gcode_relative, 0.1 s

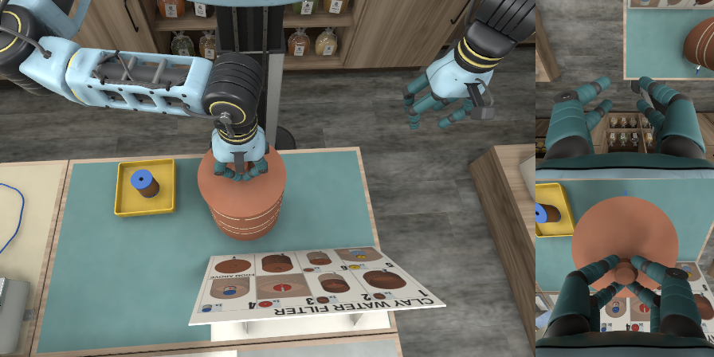R 428 -36 281, -1 -1 -100, 0 100 -1, 13, tips 19 -14 130, 19 15 129, -19 8 129, -19 -7 129. L 374 303 352, 0 0 -100, -1 -100 0, 35, tips 19 25 131, 19 -26 131, -19 -26 131, -19 25 131. Base. Camera 686 -19 818, -40 5 -92, 7 100 3

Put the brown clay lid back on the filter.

T1 G91 G1 X0.1 Y0.0 Z-1.9 A0.0 B0.0 C0.0 S0.0
T1 M100 (thumb) 2.2 -17.5 10.1
T1 M100 (index) -4.0 26.9 21.8
T1 M100 (middle) -5.0 22.0 17.0
T1 M100 (ring) -5.0 -21.0 14.1
T2 G91 G1 X0.0 Y0.0 Z0.0 A0.0 B0.0 C0.0 S35.1
